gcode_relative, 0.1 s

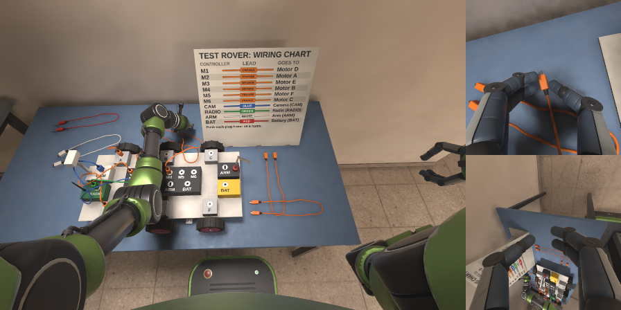R 375 -558 1086, 41 19 -89, -91 -4 -42, 24, tips 0 -22 145, 12 20 147, -12 20 146. L 742 215 831, 59 10 -80, -17 -95 -25, 17, tips 0 17 143, 12 -17 145, -12 -17 145. Base. Head -1 60. Camera 100 -3 1647, 50 -1 -87, -3 -100 0

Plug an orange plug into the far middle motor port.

T1 G91 G1 X0.0 Y0.0 Z0.0 A0.0 B0.0 C0.0 S24.3
T2 G91 G1 X-0.4 Y0.2 Z-1.3 A0.0 B0.0 C0.0 S16.0
T2 M100 (thumb) 0.0 -7.3 -2.8
T2 M100 (index) 0.0 5.6 -2.0
T2 M100 (middle) 0.0 3.8 -2.0
